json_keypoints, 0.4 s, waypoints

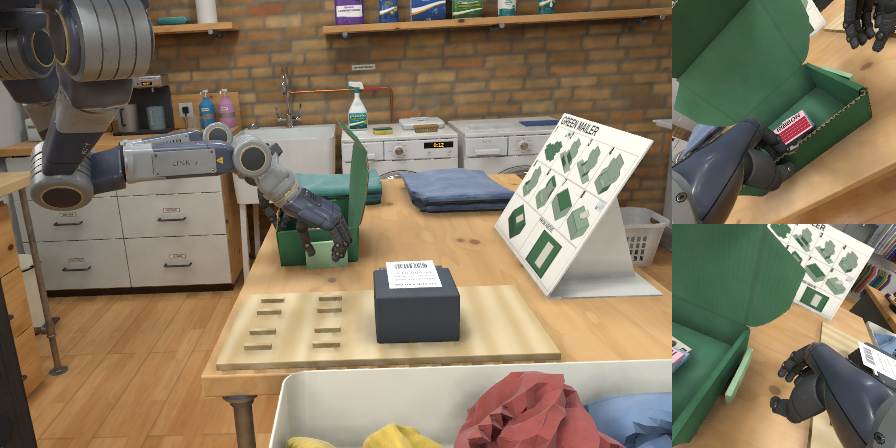R 464 -145 923, 17 20 -97, 74 -67 -1, 30, tips 15 25 125, 21 69 125, 4 70 125, -13 70 121, -27 72 109. L 540 100 913, 5 -4 -100, -75 66 -7, 0, tips 16 -39 124, 22 -52 125, 4 -52 124, -13 -50 122, -27 -50 109. Base. Camera -205 -981 1283, 62 73 -28, 75 -65 -5
{"right": {"points": [443.8, -168.9, 1039.2, 445.3, -128.3, 923.6, 482.2, -161.9, 923.0], "thumb": [15.1, 24.5, 124.8], "index": [21.2, 69.2, 125.2], "middle": [4.1, 69.7, 125.0], "ring": [-12.6, 70.4, 121.3], "little": [-27.4, 71.8, 109.2]}, "left": {"points": [533.9, 105.3, 1032.3, 532.8, 106.7, 911.9, 547.8, 93.5, 913.3], "thumb": [15.9, -39.4, 123.5], "index": [22.1, -52.0, 124.9], "middle": [4.4, -51.6, 124.2], "ring": [-12.5, -50.4, 121.7], "little": [-27.4, -49.9, 108.6]}, "base": [0.0, 0.0, 0.000]}

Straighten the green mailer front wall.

{"right": {"points": [443.9, -169.5, 1039.1, 445.3, -127.7, 923.8, 482.2, -161.9, 922.8], "thumb": [15.0, 23.8, 124.6], "index": [21.2, 69.7, 125.7], "middle": [4.1, 69.6, 125.5], "ring": [-12.6, 70.3, 121.1], "little": [-27.3, 72.3, 109.2]}, "left": {"points": [562.2, 106.7, 1032.5, 561.0, 108.1, 912.1, 576.0, 94.9, 913.5], "thumb": [18.2, -63.8, 111.7], "index": [20.0, -39.0, 119.0], "middle": [4.4, -46.6, 121.6], "ring": [-12.0, -47.3, 120.3], "little": [-27.4, -49.6, 108.5]}, "base": [0.2, 0.1, 0.000]}
